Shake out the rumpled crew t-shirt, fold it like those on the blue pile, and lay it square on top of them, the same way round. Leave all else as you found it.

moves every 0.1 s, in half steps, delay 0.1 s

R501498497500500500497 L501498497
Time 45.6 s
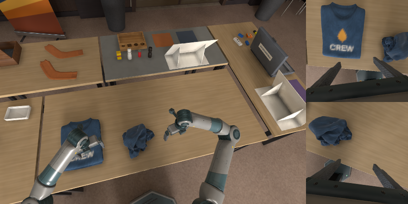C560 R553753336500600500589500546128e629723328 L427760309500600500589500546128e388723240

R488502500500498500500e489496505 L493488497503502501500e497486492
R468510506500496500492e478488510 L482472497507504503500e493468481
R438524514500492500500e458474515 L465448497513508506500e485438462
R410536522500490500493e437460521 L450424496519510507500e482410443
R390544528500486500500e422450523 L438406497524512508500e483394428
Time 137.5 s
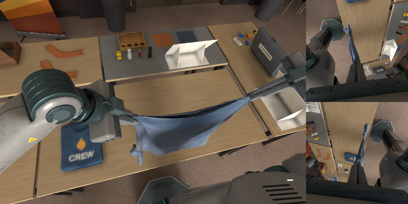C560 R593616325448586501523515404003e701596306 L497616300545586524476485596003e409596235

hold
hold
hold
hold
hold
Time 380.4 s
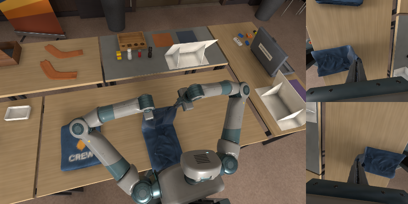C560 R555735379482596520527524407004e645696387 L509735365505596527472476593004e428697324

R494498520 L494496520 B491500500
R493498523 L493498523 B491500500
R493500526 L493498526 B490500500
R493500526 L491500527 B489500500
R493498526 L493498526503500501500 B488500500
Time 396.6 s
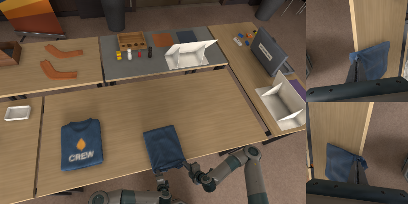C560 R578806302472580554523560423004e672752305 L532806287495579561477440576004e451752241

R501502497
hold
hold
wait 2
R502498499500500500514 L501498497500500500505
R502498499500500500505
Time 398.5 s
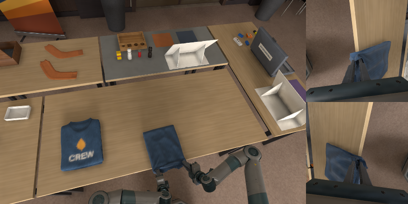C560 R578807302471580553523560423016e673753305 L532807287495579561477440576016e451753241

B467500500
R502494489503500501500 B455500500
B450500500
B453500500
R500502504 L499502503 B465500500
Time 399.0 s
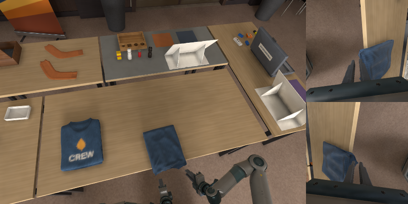C560 R584806284471579554523560424016e677753288 L537807269495579561477439576016e456753224

B481500500
hold
hold
hold
hold
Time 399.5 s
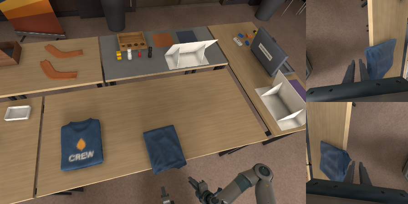C560 R586807276472579554523560423016e680753278 L540808261495579561477440576016e458753214

hold
hold
hold
R500500500500500500507 L500500500500500500508
R503500505503498505500 L494500506506504498500
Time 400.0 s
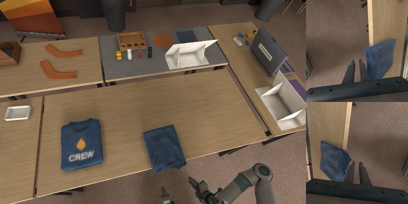C560 R586807275471579554523560423016e680753278 L540807260495579561477440576016e458753215

R506500513508494509515 L485504514511508495517
R508502523514490517500 L475506523519514493500
R510504531518486521514 L466510531527520490517
R511506536521484525500 L460510535531524490500
R511504536522484527514e607562434 L460512535533524488517e432540368
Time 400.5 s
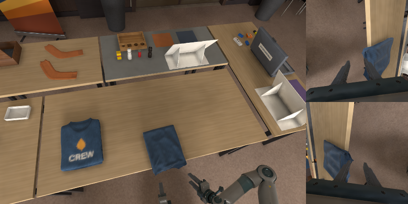C560 R587807279464574557521566428052e689756275 L537808264501574567480434573058e452755206

R501502523518484521500e588602422 L473510529527522490500e450562380
R494498513514486517500e562634415 L485506521521516492500e473580398
R496496509510490512500e542648409 L490502514516512495500e491588415
R512500516508496509500e533648399 L486502511512508497500e500588422
R518502517509500506500e524634399 L484502508511506498500e503580430
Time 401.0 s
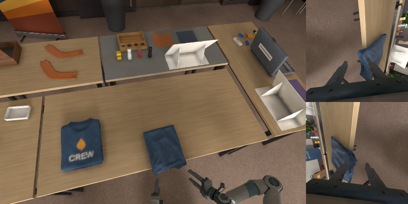C560 R587808283448562559518576437066e704775261 L532810269516561577484424563075e443767184

R514502515509500506500e513614409 L487502509511506498500e505566440
R509500511507498507500e505596419 L488502508510506496500e506552446
R509502511507498507510e503586422 L488502510510506496513e505544452
R509504518511494510500e514574418 L485502514514510496500e508550438
R509504525517488515509e531556411 L480504525523516495514e507554422
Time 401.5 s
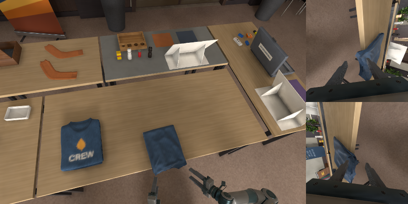C560 R589808286444557561516579441075e707797244 L529811271520556580486421559086e443780172

R504504533522482519500e544538413 L474506533529522493500e506548416
R499502536526476522508e545524422 L473504539533524493512e502532425
R493500538528474522500e539516435 L476502541536526494500e502522444
R490500537528472522503e529512448 L481502541536526494503e504516462
R484502539525476520500e510514467 L489502545532524494500e510520486
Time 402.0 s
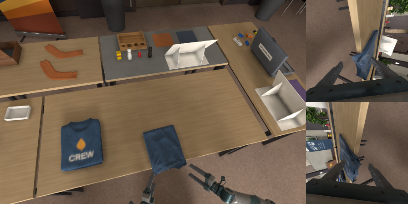C560 R589809292431541559513588454092e714804229 L525812278534541585490412546112e444787158

R479504542520482516500e489520486 L497504552523518495500e516524511
R469506541e467530500 L507506560515510498500e524530534
R461510539e448540507 L513508565e530534550
R456510540e435544510 L519510566504502500500e536536556
R453512542501500502500e429544512 L521512567e539536558
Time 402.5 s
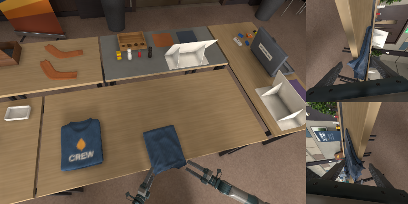C560 R584811300421527555509594466095e712809225 L524814289545526585492406533115e447792160

R457510537e435536513 L522510560e538532552
R466508529 L520508549e532526543
R477504520 L513506532e524518530
Le514512517
hold
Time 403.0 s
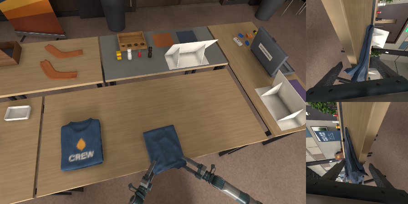C560 R577813307421527555508594467095e701815228 L528816300545526585492406533115e454798169

L501498502
hold
hold
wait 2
R502496496500500500503 L501494497499500498497
R502494496500500500495 L502490496499500498492e504504500
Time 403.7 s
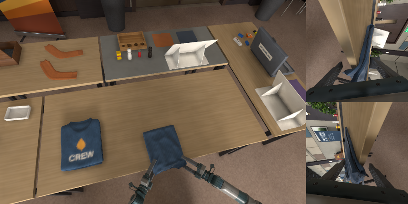C560 R576813308421527555508594467095e700815228 L528816301545526585492406533115e455798170

R504490495 L505484492
R502488496502500499490 L506482487500500500496
R502486496 L507482481
R501486494501500502497 L507484477500500500494
R501486494501500502500 L507484477
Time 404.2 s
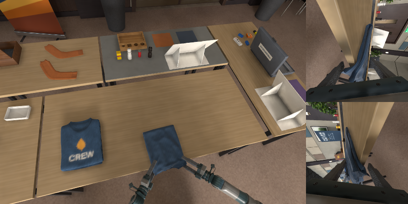C560 R576812307421527555509594467087e700815228 L529814299545526585491406533103e455799169

R501486494500500500495 L508482479500500500492
R501484494 L508480479
R501482494500500500492 L507478481500500500489
R501482494 L505476485
R501480497500500500492 L502474489500500500487
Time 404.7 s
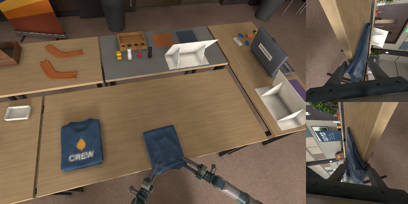C560 R576809307421527555509594467071e700815228 L530811295545526585491406533079e454800166

R502480499 L501472494
R500480500500500500492 L501470497500500500490
R499482503 L500474500
R499484503 L500480500
R499488503
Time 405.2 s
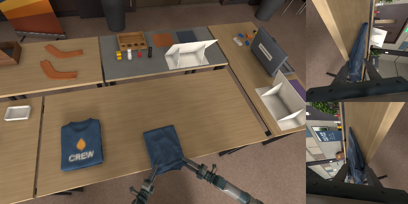C560 R576806307421527555509594467055e700814230 L530806294545526585491406534056e453798166

hold
hold
hold
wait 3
R501500497500500500495 L502500499500500500495
R499502498500500500486 L502502499501500502485
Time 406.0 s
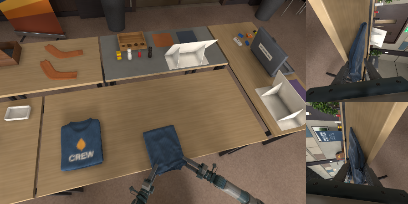C560 R576805307421527555509594467055e700813231 L530805295545526585491406534056e453798167

R499504498 L503506498
R497506499501498502489 L502510496503500501489
R499510498 L501512494
R499512498500500500490 L501514494502500499490
R500512496500500500500 L501512494
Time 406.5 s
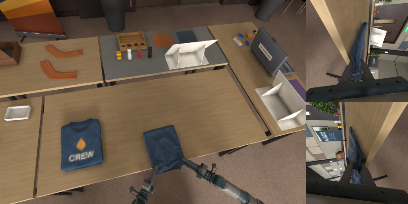C560 R576806307420526554508594467030e700814230 L530806294545526586492406533030e454799166

R500510496500500500490 L501512494500500500490
R501510494 L500510496
R501508494500500500495 L501512494500500500495
R501508494500500500495 L501510494500500500495
R501506494 L502508496
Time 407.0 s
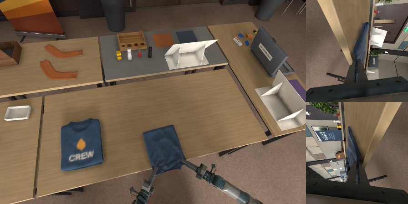C560 R576808307420526554508594467007e700814229 L530809294545525586491406533008e454800165

R501504497
hold
hold
hold
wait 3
R500492500494500499500 L500490500494500499500
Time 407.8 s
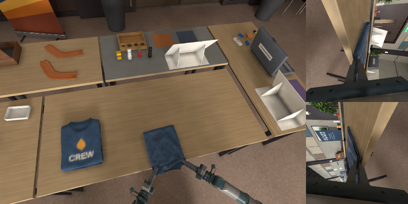C560 R576809306420526554508594467007e700815228 L531810293545525586491406533008e455801164

R501482502489500498500 L498480501489500498500
R502468506481500493500 L496466505481500496500
R501456509474500493500 L495456508474500493500
R499448513470500491500 L496450509469500492500
R499444513467500490500 L496446512466500491500
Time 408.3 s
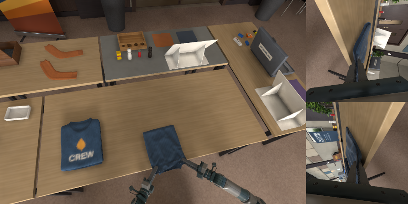C560 R576805308421534551511590457007e699811234 L530805295546533583488410542008e452796168

R497440514466500488500 L494440513466500491500
R495438515465500489500 L495436515466500491500
R495438518466500491500 L495436515466500491500
R495438518466500491500 L496436517466500491500
R496438519467498490500 L496434517466500491500
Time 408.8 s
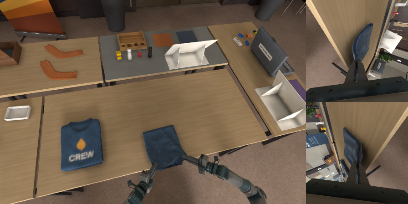C560 R575794311424550542516577438007e695800249 L529794298548548573483423562008e448783180

R496436519467498490500 L496432519466500491500
R496434519466500488500 L496430519467500490500
R495434518465500489500 L494430520467500490500
R495432518465500489500 L494430520467500490500
R495432518466500491500 L494428520466500491500
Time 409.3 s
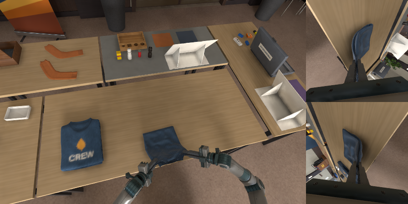C560 R574781316428564528521559422007e687786263 L527781302552560561478441577008e449771193

R496428517467500490500 L495426518466500491500
R495424518470500491500 L496424517467500490500
R496422519472500489500 L495422518470500491500
R494422520473500491500 L496420519473500491500
R496420519473500491500 L497420521474500493500
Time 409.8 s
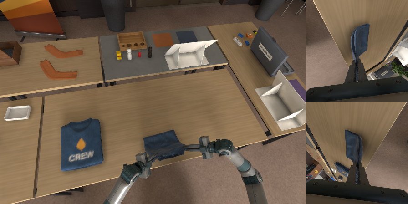C560 R572768320433573513525539411007e677771274 L526767307556568546475461588008e453759206

R496418519474500493500 L497420521474500493500
R498416515471500492500 L496420517471500492500
R496416512471500492500 L497418514471500492500
R497414507474502493500 L498414508474500493500
R497412502477500493500 L501412502477500493500
